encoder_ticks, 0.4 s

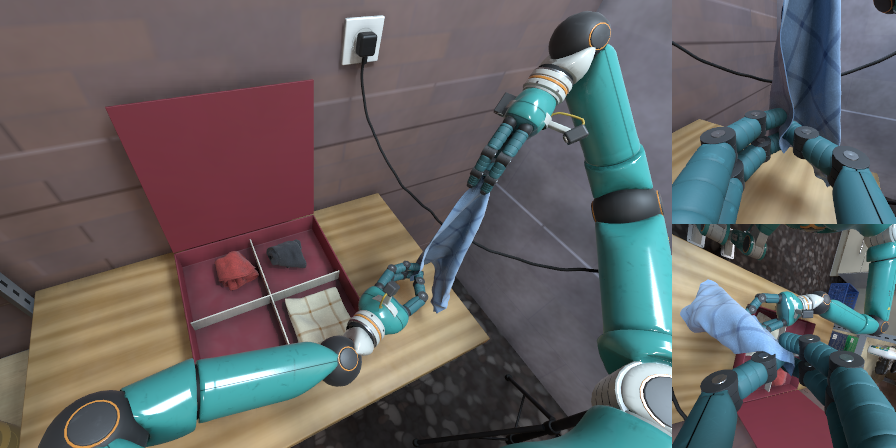R joints 114 79 -30 81 138 -114 -47, 452 -234 1117, -20 64 -74, -23 71 67, 0, tips 0 -4 146, 12 4 147, -12 3 148. L joints 119 52 -94 127 154 32 23, 444 -158 910, 30 -95 -10, -95 -30 -3, 0, tips 0 6 146, 12 -6 147, -12 -2 147. Torso joints 310. Base. Camera 252 191 1447, 53 -39 -75, -51 -85 8
3346,2945,1711,2970,3613,749,1509,0,0,-4,146,12,4,147,-12,3,148,3398,2638,979,3496,3797,2409,2308,0,0,6,146,12,-6,147,-12,-2,147,310,0,0,2048

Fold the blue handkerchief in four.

3390,2979,1650,2918,3611,736,1476,0,0,8,140,12,-6,143,-12,-7,143,3690,2652,807,3467,3919,2299,2391,0,0,-7,139,12,6,142,-12,8,143,307,0,0,2048
